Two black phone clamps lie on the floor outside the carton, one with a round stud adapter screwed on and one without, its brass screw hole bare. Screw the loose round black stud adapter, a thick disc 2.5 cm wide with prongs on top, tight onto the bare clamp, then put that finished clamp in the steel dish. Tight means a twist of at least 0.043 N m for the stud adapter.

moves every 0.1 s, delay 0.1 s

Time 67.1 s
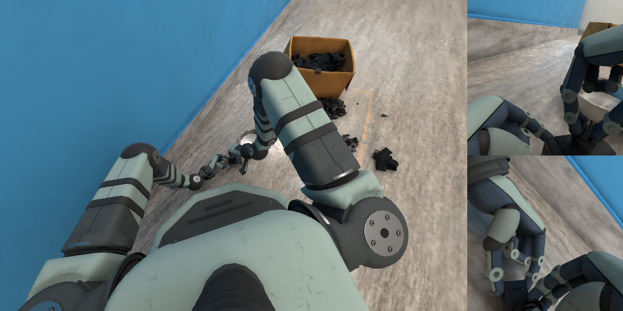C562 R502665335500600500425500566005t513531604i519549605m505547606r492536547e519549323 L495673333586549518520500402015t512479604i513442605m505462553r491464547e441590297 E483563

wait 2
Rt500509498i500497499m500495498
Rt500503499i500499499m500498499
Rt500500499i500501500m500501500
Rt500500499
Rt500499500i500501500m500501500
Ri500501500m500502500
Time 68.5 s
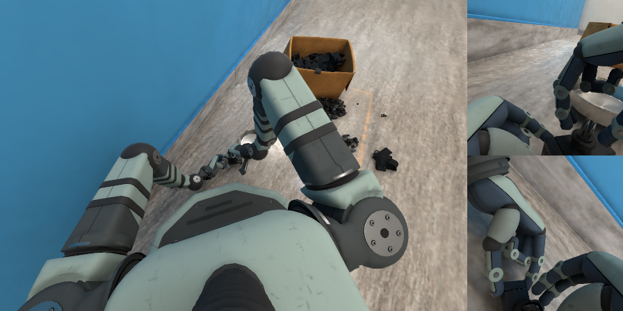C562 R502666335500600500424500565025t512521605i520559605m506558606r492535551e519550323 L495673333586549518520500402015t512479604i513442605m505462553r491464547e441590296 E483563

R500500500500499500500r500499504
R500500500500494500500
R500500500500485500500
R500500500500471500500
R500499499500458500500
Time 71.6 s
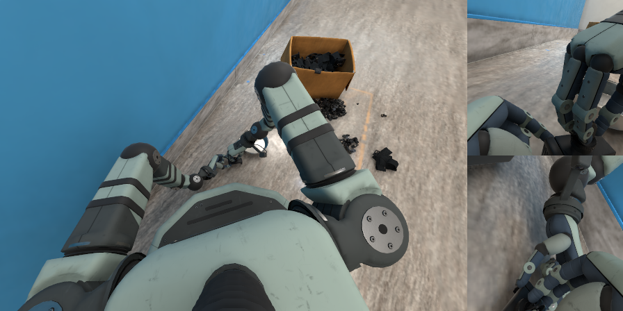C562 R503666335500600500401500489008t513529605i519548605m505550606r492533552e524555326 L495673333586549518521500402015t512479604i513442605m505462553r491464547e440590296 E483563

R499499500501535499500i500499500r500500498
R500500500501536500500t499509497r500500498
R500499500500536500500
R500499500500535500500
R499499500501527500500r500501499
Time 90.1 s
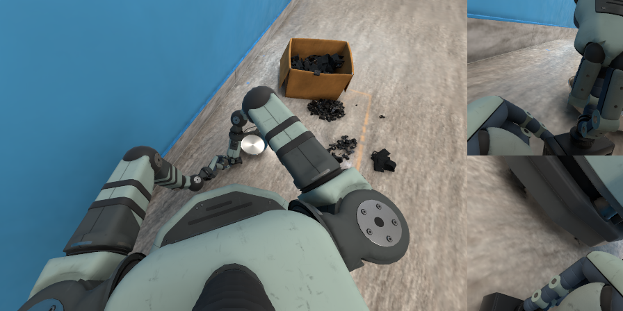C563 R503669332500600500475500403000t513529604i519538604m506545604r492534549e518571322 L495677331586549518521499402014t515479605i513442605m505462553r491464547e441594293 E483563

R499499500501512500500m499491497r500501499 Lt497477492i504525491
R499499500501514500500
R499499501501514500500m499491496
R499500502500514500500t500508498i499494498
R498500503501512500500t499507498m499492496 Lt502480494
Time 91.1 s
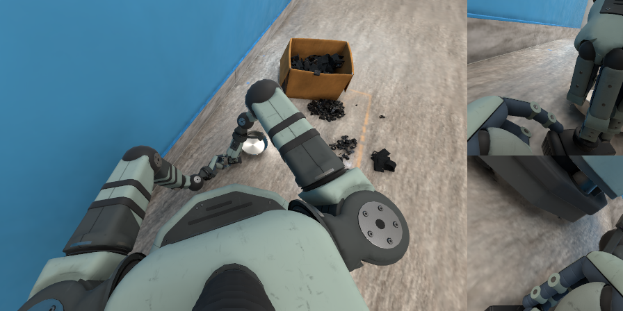C563 R503669332500600500448500415000t514530604i521539605m506545605r492536547e519568323 L495677331586548518522499402013t514478604i520442605m505462553r491464547e441594293 E483563

Rt498506498i498497499m498492496 Lt499498500i508503500
Rt498505499i499499500 Lt498498500i510499501
R500499501t498506498i499498499m499491496 Lt498498499
Rt499508498i499497499 Lt498499499i502500500
Rt499507498i500499500m500494497 Lt499501500i502499500
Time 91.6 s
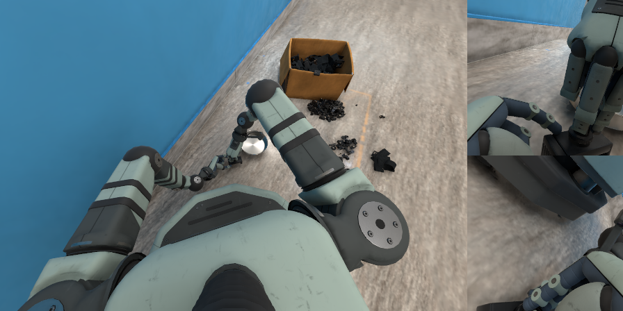C563 R503669333500600500447500415000t513528604i519538604m505543605r492536547e520568323 L495677331586549518521499402014t513478604i526441606m505462553r491464547e441594293 E483563

Ri500501501 Lt499509500i496490500m500501504r500501504
Lt499513500i491486500m500500505r500502505
Lt500510500i490488500m500500505r500502506
Lt500505500i491494499m500500505r500501504
Ri499498499 Li494499499m500500504r500500503
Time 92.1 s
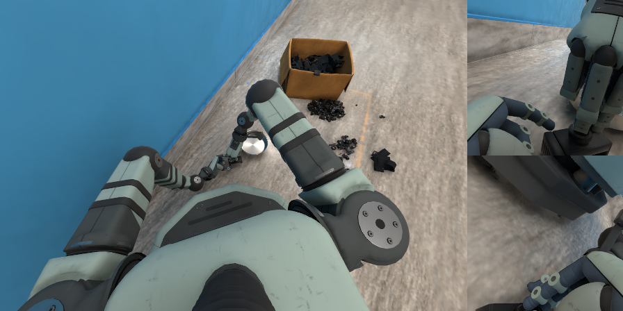C563 R503669333500600500447500415000t513528604i520539605m505543605r492536547e520568323 L495677331586549518521500402031t512489604i519428606m505463557r491466552e441594293 E483563

Li496502499m500501504r500500502
Li498503500m500500502
Li499503500r500500501
Li500503500
hold
R500501500
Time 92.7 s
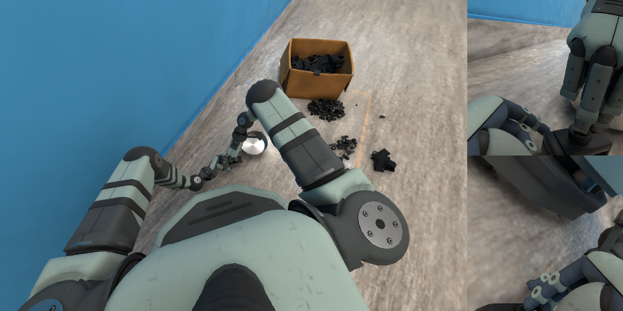C563 R503669333500600500447500415000t513528604i519539604m505543605r492536547e520568323 L495677331586549518521500402031t512490604i513431605m505463562r491466555e441594293 E483563

hold
hold
hold
Rt499503499i500499500m500497498
Rt500499500i500501500m500499500
Rm500501500
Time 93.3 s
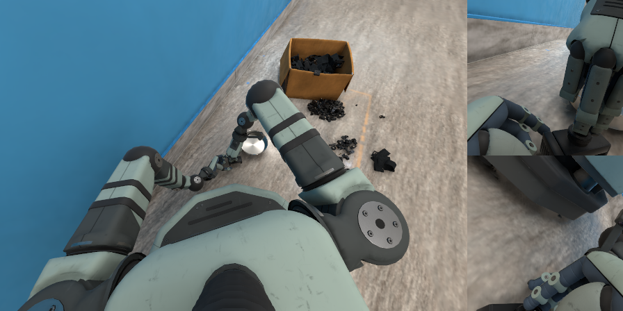C563 R503669333500600500447500415002t513527604i520540605m505543605r492536547e520568323 L495677331586549518521500402031t512490604i513431605m505463562r491466555e441594293 E483563

Ri500501500
Rt500499500i501505501m500502500
Ri501504501
Rt500495500i501507501m500506500
Rt500493500i501516501m500511500r500499504
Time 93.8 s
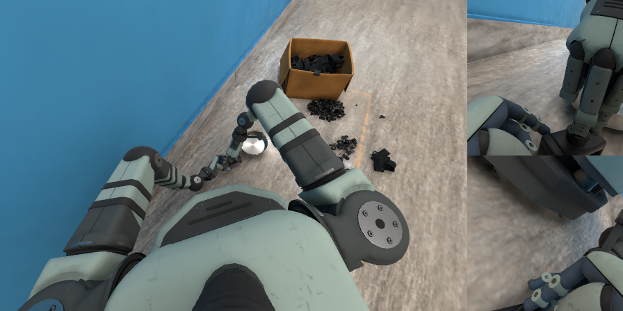C563 R503669333500600500447500415005t513525605i519539604m505546605r492536547e520568323 L495677331586549518521500402031t512490604i513431605m505463562r491466555e441594293 E483563

Rt500490500i502519501m500513500
Rt500494500i500515500m500510500r500500505
Rt500498500i500509500r500499505
Rt500501500i500504500
Rt500502500
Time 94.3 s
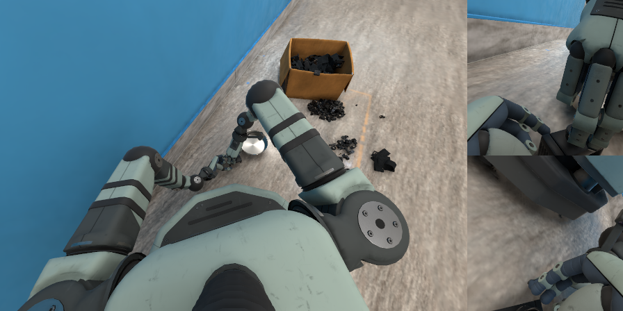C563 R503669333500600500447500415030t513517605i520558606m505559605r492534554e520568323 L495677331586549518521500402031t512490604i513431605m505463562r491466555e441594293 E483563

hold
R500500500500498500500
R501500501500495500500
R501500501500491500500
R501500502500489500500
R501500502500489500500
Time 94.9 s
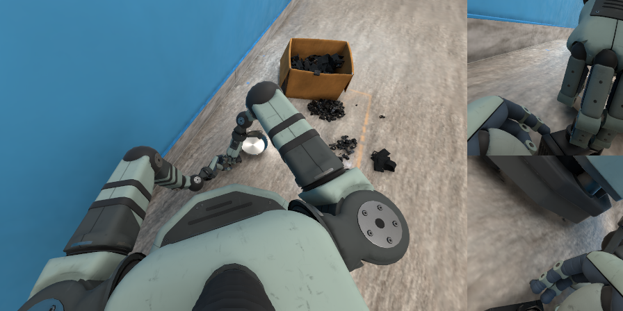C563 R503670333500600500455500411029t513519605i520559606m505560605r492534555e520570323 L495677331586549518521500402031t512490604i513431605m505463562r491466555e441594293 E483563

R502500502500490500500
R501500501500492500500
hold
R500499500
R500499500
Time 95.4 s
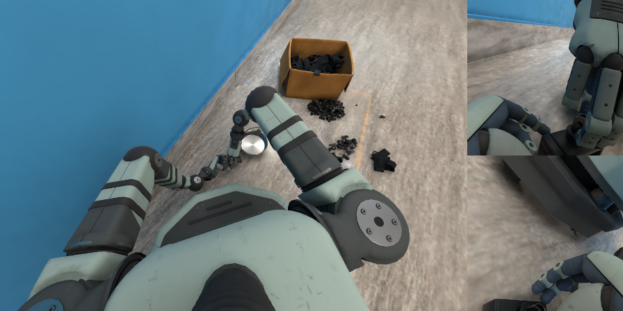C563 R504670334500600500467500405029t513519605i520559606m505560605r492534555e520572323 L495677331586549518521500402031t512490604i513431605m505463562r491466555e441594293 E483563

hold
R500500500500503500500
R499500500500508500500 L499499500500498500500
R499500500500513500500 L499500501500496500500
R499499499500515500500 L499500501501496500500
R499500499500517500500 L499500501501496500500
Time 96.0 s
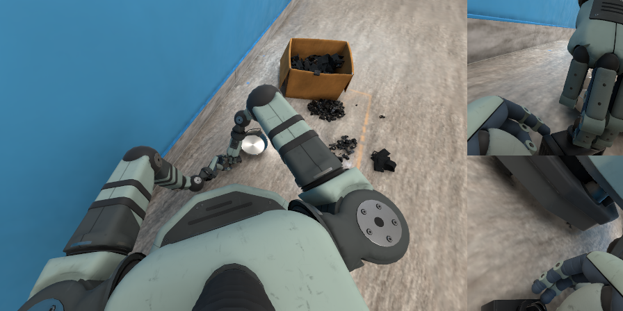C563 R503670334500600500455500411029t513519605i520559606m505560605r492534555e521570323 L495677331585549521524500403031t512490604i513431605m505463562r491466555e441594293 E483563

R498500500500517500500 L498499501500496500500
R498500501500516500500
R499499500501515500500 L500499501500499500500
R499499500501511500500
R499499500500505500500
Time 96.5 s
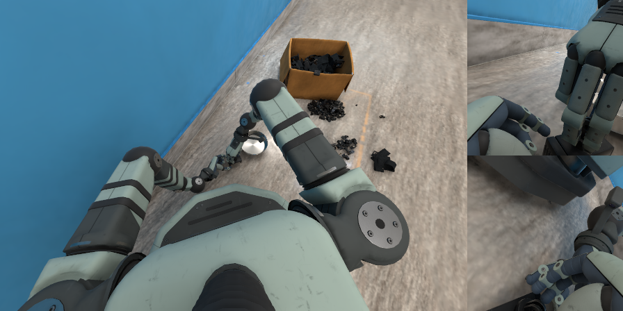C563 R503670334500600500432500427029t513519605i520559606m505560605r492534555e522567324 L494677332584549525528500404031t512490604i513431605m505463562r491466555e441594293 E483563

L500500499
hold
hold
Lt501497500i500504500
Lt501495500i500505500
Lt500495500i499505500
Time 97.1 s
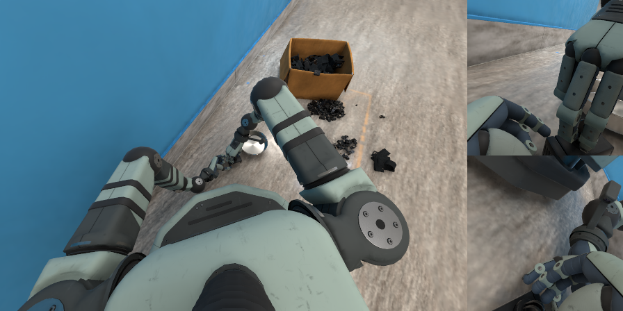C563 R502670334500600500430500428029t513519605i520559606m505560605r492534555e522567324 L494677331584549525528500404028t513489604i513433605m505463562r491466555e441595293 E483563

Lt500496500i500505500
Lt500496500i500505500
Li500505500
Lt500496500i500504500
Lt500496500i500505500
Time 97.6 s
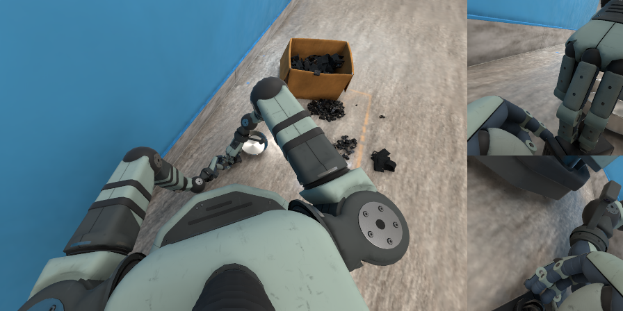C563 R502670334500600500430500428029t513519605i520559606m505560605r492534555e522567324 L494677331584549525528500404018t513483605i512441606m505463562r491466555e441595293 E483563

Lt500499500i500502500
Lt500495499i501506499m500500499r500500499
Lt501490498i502511497m500500497r500500497
Lt501488497i502512496
Lt501487497i502513496m500500497
Li501512497m500500497r500500498
Lr500500498
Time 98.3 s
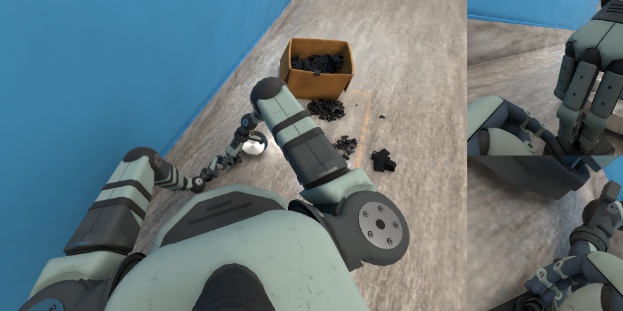C563 R502670334500600500430500428029t513519605i520559606m505560605r492534555e522567324 L494677331584549525528500404017t513482604i513442605m505463559r491466553e441595293 E483563

Rt500504500i500495500m500496500 Lm500500497r500500498
Rt500506500i500494500m500495500
Ri500493500m500495500 Lm500500498r500499498
Rt500505500i500493500m500495500 Lm500500498
Rt500504500i500493500m500495500
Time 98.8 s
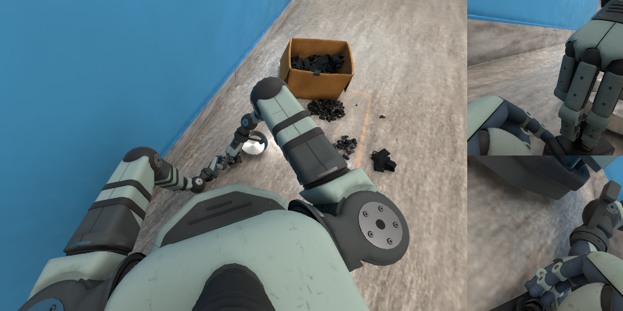C563 R502670334500600500430500428018t513524605i520553606m505555605r492534555e522567324 L494677331584549525528500404016t513482604i513442605m505463555r491465549e441595293 E483563

Rt500505500i500493500m500495500 Lm500499498r500499498
Rt500505500i500494500m500495500
Rt500505500i499499499m500495500
Rt500501500m500495500
Rt500503499i499495498m500499499
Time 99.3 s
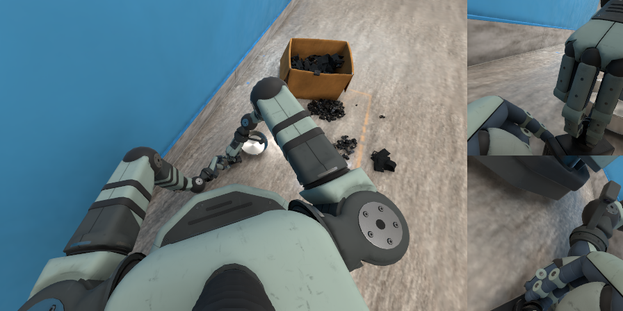C563 R502670334500600500430500428007t513529605i520548606m505548606r492534555e522567324 L494677332584549525528500404017t513481604i513442605m505462553r491464547e441595293 E483563

Rt500507498i499492498m500497498
Rt501511496i499490498m499496497r500500498
Rt501513495m499494497
Rr500500497
Rt502512496
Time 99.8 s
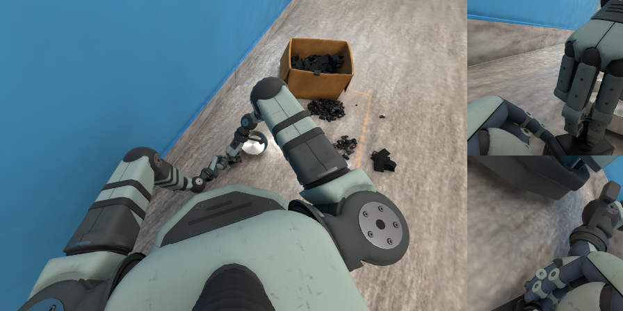C563 R502670334500600500430500428005t512530604i521546606m505548605r492534554e522567324 L494677332584549525528500404017t513481604i513442605m505462553r491464547e441595293 E483563

Rr500500498
R500500500501501500500
R500500500501503500500r500500498
R500499500500507500500
R500499500500514500500r500500498
R500500500500518500500
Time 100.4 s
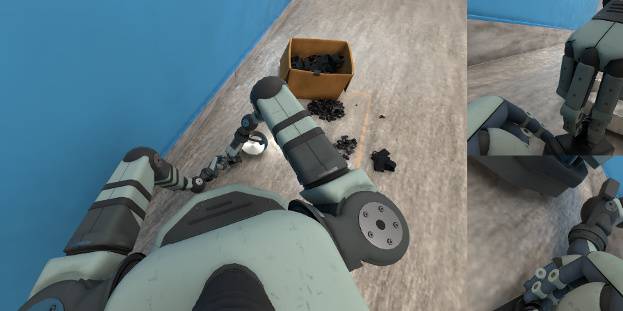C563 R502670334500600500425500434004t512530604i522545606m505548605r492534550e523565324 L494677332584549525528500404017t513481604i513442605m505462553r491464547e441595293 E483563

R501500500500520500500
R500500500500520500500t502509498i497494498m500496498r500501499
R500499500500520500500m500495498
R500499500500520500500t503511497i498493498
R501500500500520500500t503509497i499494498r500501499
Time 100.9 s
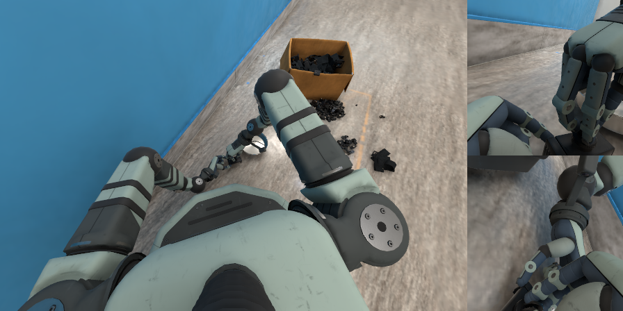C563 R502670334500600500407500464005t512529605i520545606m505548605r492535548e525561325 L494677332584549525528500404017t513481604i513442605m505462553r491464547e441595293 E483563

R500500500501520500500m500495498
R500500500501520500500t503510497
R501500500500516500500t504512496i498495498m500494497r499501499
R501500500500508500500t504513496
Rt504514496i498495498
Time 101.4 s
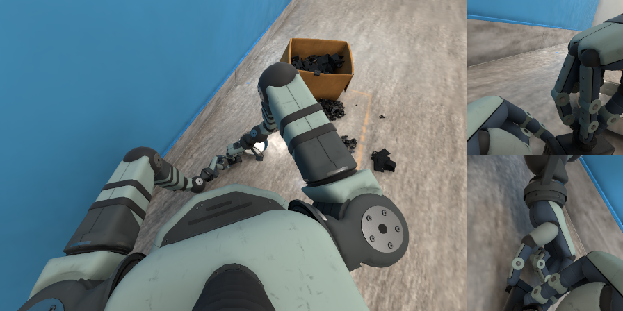C563 R502670334500600500400500496004t511529605i520543606m505548605r491536547e526559325 L495677332584548525528500404017t513481604i513442605m505462553r491464547e441595293 E483563

Rt504513496
hold
R500500500500503500500t505513496
R500500500500508500500
R501500500500512500500
R501500500500515500500
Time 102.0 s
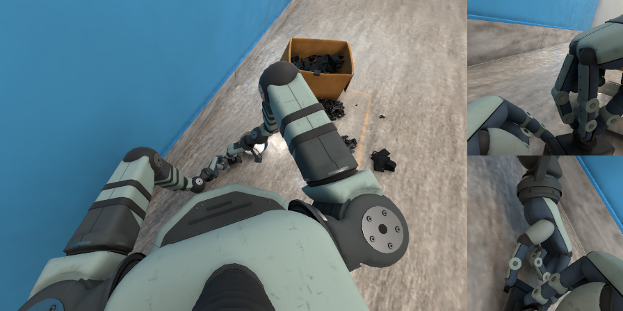C563 R502670334500600500400500504004t512529605i520544606m505548605r491536547e527558325 L495677332584549525528500404017t513481604i513442605m505462553r491464547e441595293 E483563

R500500500500516500500
R500500500500517499500
R501499500500516499500
R501499500501515500500
R501500500501511500500
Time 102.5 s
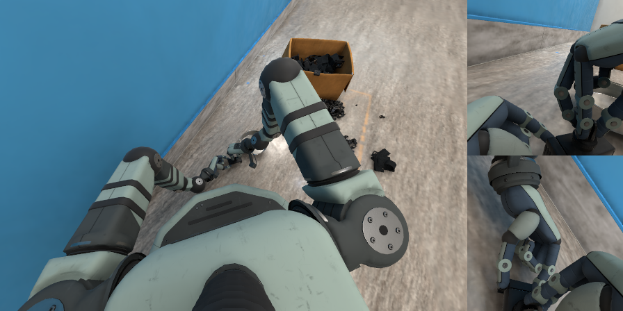C563 R502670334500600500405500532004t512529605i520544606m505548605r491536547e526556324 L495677332584548525528500404017t513481604i513442605m505462553r491464547e441595293 E483563

R500500500500505500500
hold
hold
R500500500500508500500
R500499500500516500500
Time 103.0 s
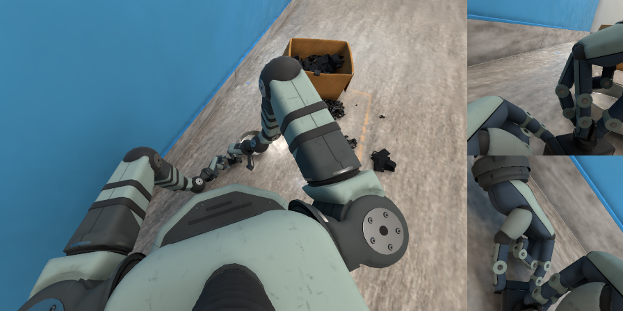C563 R502670334500600500408500540004t512529605i520544606m505548605r491536547e526555324 L495677332584549525528500404017t513481604i513442605m505462553r491464547e441595293 E483563

R501499500500521500500
R500499500501521500500t505510497i499497499m499495498
R500499500501514500500
hold
Rt504511496m500496498
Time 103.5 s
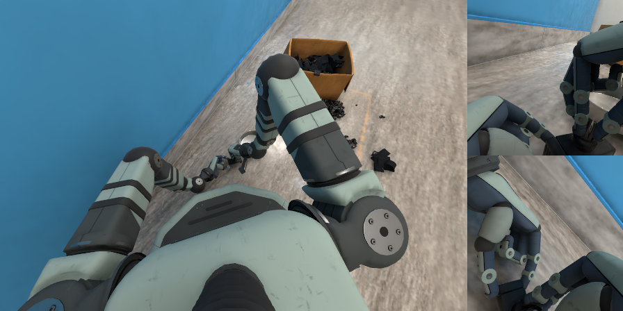C563 R502670334500600500424500565005t513529605i520544606m505547605r491536547e524554323 L494677332584549525528500404017t513481604i513442605m505462553r491464547e441595293 E483563

hold
Rt503508498i499498499m500497499
Rt501503500i500499500m500499500
Rt500499500i500501500m499500500
Rm500501500
Rt500499499i500501500
Rt501499500i500502501m500501500
Rt501497500i500505501m500503500
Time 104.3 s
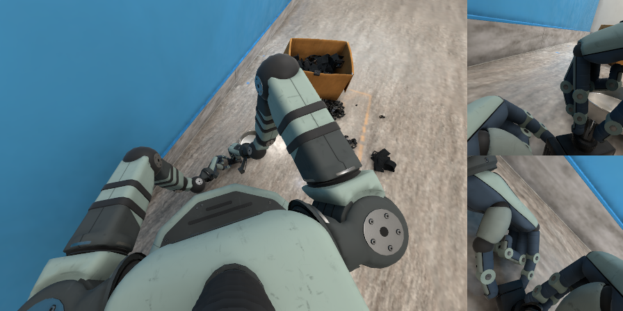C563 R502670334500600500424500565008t512527605i520545606m505548606r491536547e524554323 L494677332584549525528500404017t513482604i513442605m505462553r491464547e441595293 E483563

Rt500494500i499510500m500507500r500499502
Rt500492500i499512499m500510500r501498505
Rt500494500i500511499r501498506
Rt500498500i500506499m501504500r500498505
R500500500t500501500r500499504
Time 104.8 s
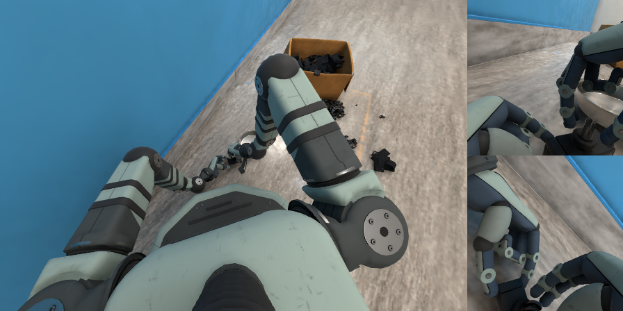C563 R502670334500600500424500565026t513519605i519557606m505558606r492534551e524554323 L494677332584549525528500404017t513481604i513442605m505462553r491464547e441595293 E483563

R500500500500499500500r500500503
R500500499500493500500
R500500499500485500500i501499500
R500500499500473500500
R500500500500463500500
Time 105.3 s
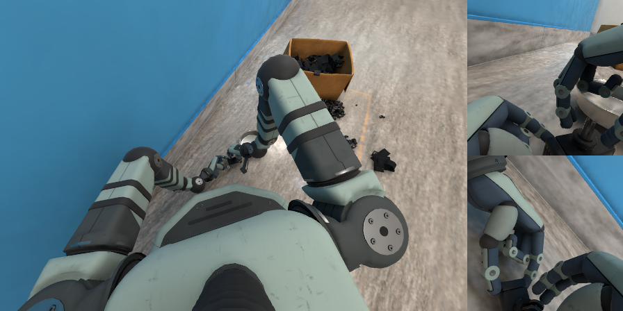C563 R502671334500600500415500553026t513520605i520559605m506559606r492534555e525555324 L494677332584549525528500404017t513481604i513442605m505462553r491464547e441595293 E483563

R500500500500458500500
R501499499500456500500
R501499499500456500500
R500499500500456500500
R500499500500456500500
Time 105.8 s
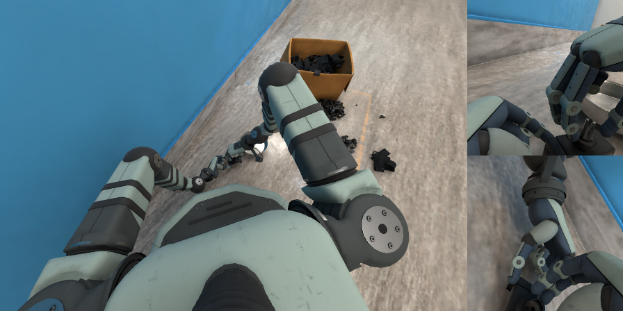C563 R502671334500600500402500480026t513520605i520558605m506559606r492534555e525561325 L494677332584549525528500404017t513481604i513442605m505462553r491464547e441595293 E483563

R501499499499457500500
R501500499499457500500
R500500500500459500500
R500500500500474500500
hold
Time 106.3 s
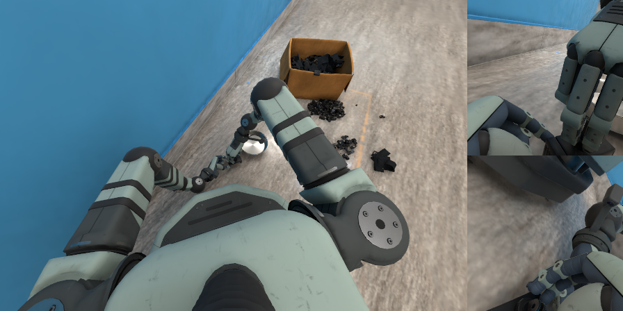C563 R503671334499600500443500418026t513520605i520558605m506559606r492534555e522569324 L494677331584549525528500404017t513481604i513442605m505462553r491464547e441595293 E483563

R500499499500499500500
R500499500
Rt500503500i500498500m500498500
Rt500506500i500494500m500494500
hold
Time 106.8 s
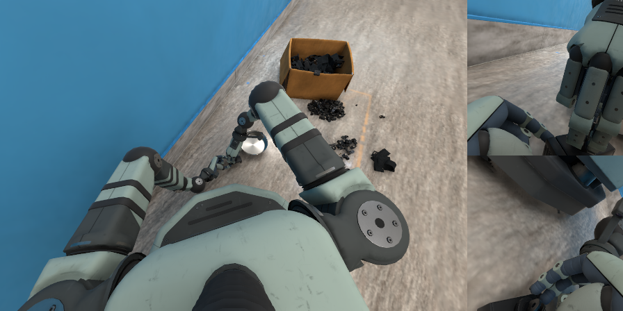C563 R503671334500600500445500416023t513521605i520557605m506558606r492534555e522569324 L494677331584549525528500404017t513481604i513442605m505462553r491464547e441595293 E483563

Rt500505500i500494500m500494500
Rt500505500i499494500m500494500
Rt499505500i500494500m500494500
Rt500502499i500498499m500498499
Rt500506498i499497499m499497498r500500499
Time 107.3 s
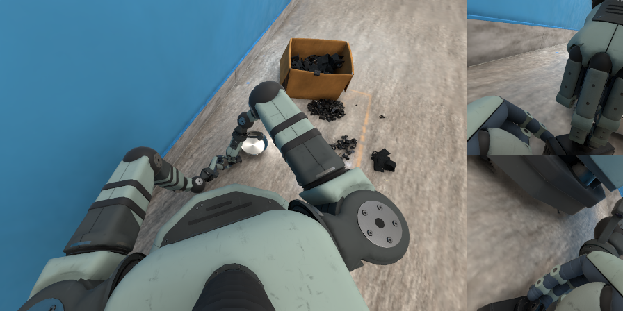C563 R502670334499600500445500416011t513527605i521549606m506551606r492534555e522569324 L494677332584549525528500404017t513481604i513442605m505462553r491464547e441595293 E483563

Rt501511496i498496498m499495497r500500498
R500500500500502500500t501513496i498495498m499494497
R500499500500505500500i499494498r500500498
R500499499500513500500m500494497r500500498
R500499499500521500500r500500498
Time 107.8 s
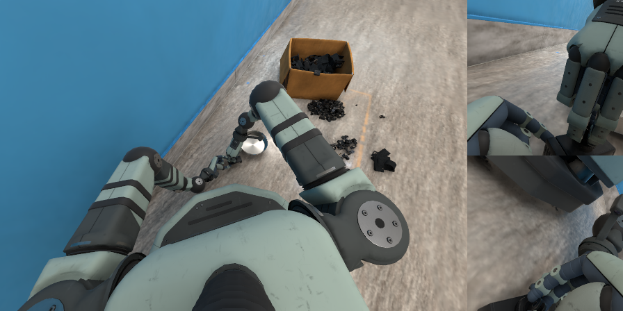C563 R503671334500600500438500422008t513529604i520548605m504550605r492534553e522568324 L494677331584549525528500404017t513481604i513442605m505462553r491464547e441595293 E483563

R500499500500526500500t501509498i499496499m501494498r500500498
R500499500500527500500t501507498i499498499m500495498r500500498
R500499500500527500500r500500498
R500499500500526500500m500495498r500500498
R500499500500526500500r500501498
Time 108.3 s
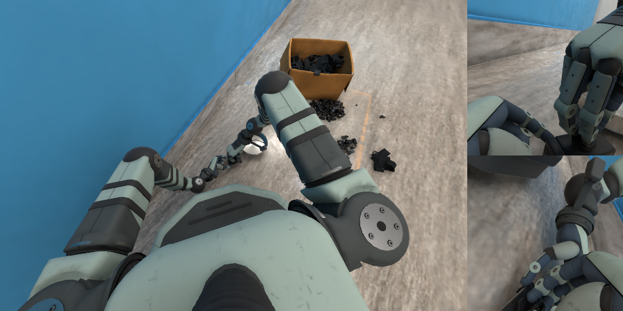C563 R502671334500600500411499455008t513529604i520548605m505551605r492534550e525564325 L494677331584549525528500404017t513481604i513442605m505462553r491464547e441595293 E483563

R500499500501525500500
R500499499501516500500
hold
Rt499508497r500501499
hold
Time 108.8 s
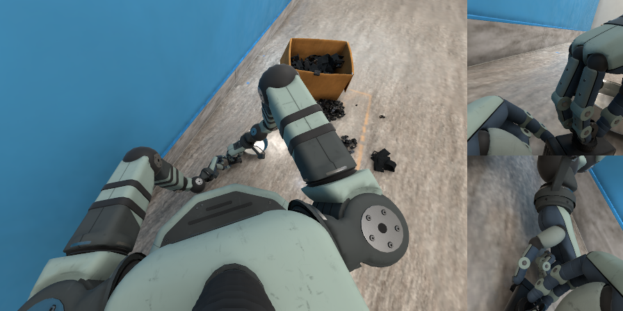C563 R502671334500600500402500481008t514529604i520548605m505551605r492535548e526560325 L494677331584549525528500404017t513481604i513442605m505462553r491464547e441595293 E483563

R500499500500501500500t499509497i500497499
R500499500500508500500m500494497e497500499
R499499500500516500500
R499499500500520500500
R500500500500521500500
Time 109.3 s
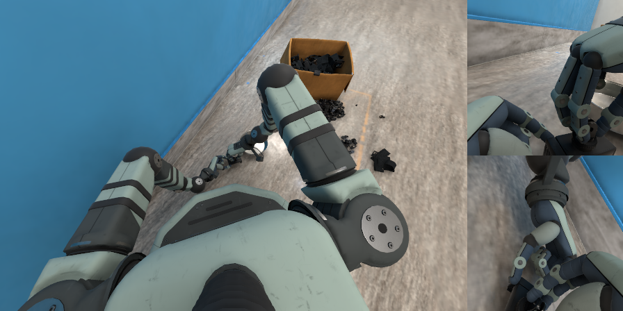C563 R502671334500600500400500500008t513529604i520548605m505551605r492536547e526559324 L494677331584549525528500404017t513481604i513442605m505462553r491464547e441595293 E483563

R500500500500521500500t500507498m500495498
R500499500500519500500
R500499500500512500500t501507498
Rt502507498i499499500
Ri499498499
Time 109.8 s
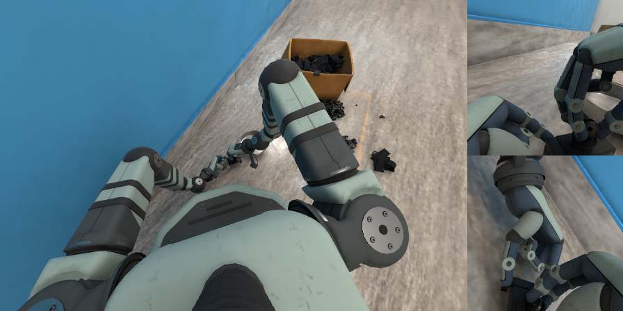C563 R502671334500600500403500526008t511529604i520547605m506551605r492536547e526557324 L494677332584549525528500404017t513481604i513442605m505462553r491464547e441595293 E483563

hold
R500499500500502500500
R500499500500508500500
R499499500500514500500t502508497i499497499
R499499500501517500500
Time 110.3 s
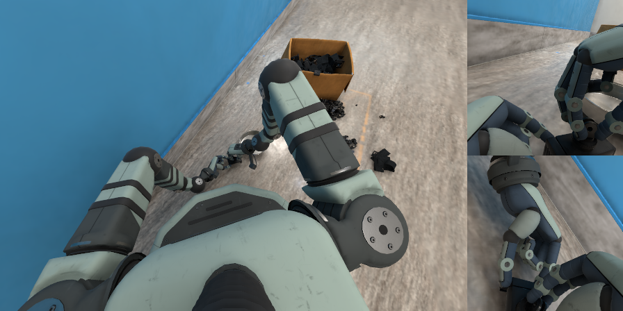C563 R502671334500600500407500536008t511529604i520547604m506551605r492536547e526556324 L494677332584549525528500404017t513481604i513442605m505462553r491464547e441595293 E483563

R500499500501518500500t502509498
R500499500500519500500
R500499501500518500500t503509498
R500499501500511500500m499494498
Rt504510497
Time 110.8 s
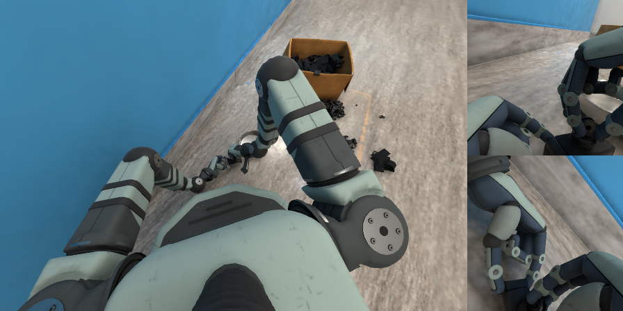C563 R502671334500600500420500560007t510529604i520546604m506551605r492536547e524555323 L494677332584548525528500404016t514481604i513441605m505462553r491464547e441595293 E483563

Ri499497499m500493497
hold
Rt503507498i499498499m500495498
Rt501503500i500499500m499498500
Rt500499500i500501500m499500500
Rm500501500
Rt501499500i500502500m500501500
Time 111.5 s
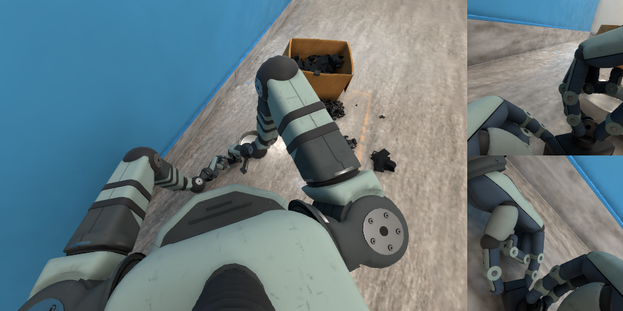C563 R502671334500600500421500561007t509529604i520546604m505551606r492536547e524555323 L494677332584549525528500404016t514481604i513441605m505462553r491464547e441595293 E483563

Rt501499500m500502500
Rt501497500i500504500m500504500
Rt502493500i500509500m500508499r500499502
Rt502493500i499511500r500499504
Rt502495500i499508501m501503500r500498505
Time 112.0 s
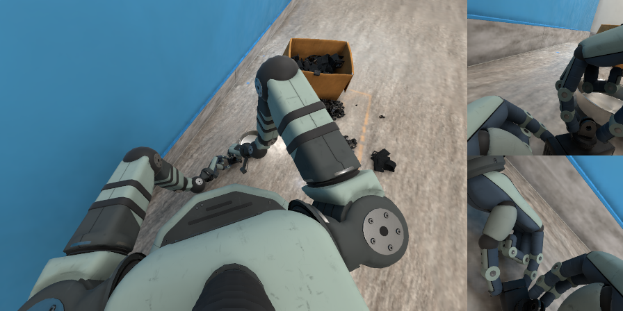C563 R502671334500600500421500561022t510522604i520555604m505559605r492535549e524555323 L494677331584549525528500404016t514481604i513442605m505462553r491464547e441595293 E483563

Rt502498500i499503501r500499505
Ri500500501r500499504
R500499499500499500500m500499500
R499499499500494500500
R499500500500486500500r500500501
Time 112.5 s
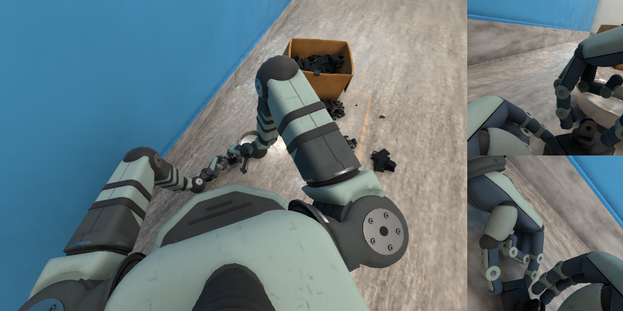C563 R502671334500600500420500560026t512520604i520558606m505559606r492533555e524555323 L494677331584549525528500404016t514481604i513442605m505462553r491464547e441595293 E483563

R499500500500471499500
R500500500500458500500
R500499500500452500500
R501499500500451500500
R500499499500450500500
